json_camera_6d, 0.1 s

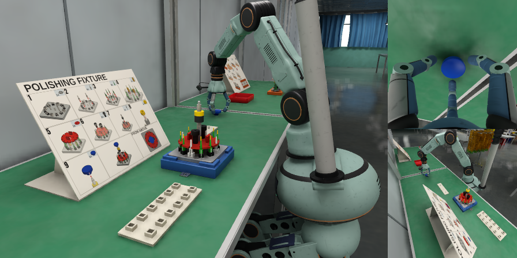R 115 -99 1443, 1 96 29, 40 -27 88, 68, tips 0 -42 147, 37 21 146, -36 21 147. Base. Camera 347, 0 -96 -29
{"arm": {"position": [0.115, -0.099, 1.443], "rotation": [-0.916, -0.109, 0.385, 0.400, -0.266, 0.877], "gripper": 0.068, "thumb": [0.000, -0.042, 0.147], "index": [0.037, 0.021, 0.146], "middle": [-0.036, 0.021, 0.147]}, "base": [0.000, 0.000, 0.000]}

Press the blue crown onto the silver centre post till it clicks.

{"arm": {"position": [0.115, -0.095, 1.444], "rotation": [-0.916, -0.109, 0.385, 0.400, -0.266, 0.877], "gripper": 0.068, "thumb": [0.000, -0.042, 0.147], "index": [0.037, 0.021, 0.146], "middle": [-0.037, 0.021, 0.147]}, "base": [0.000, 0.000, 0.000]}
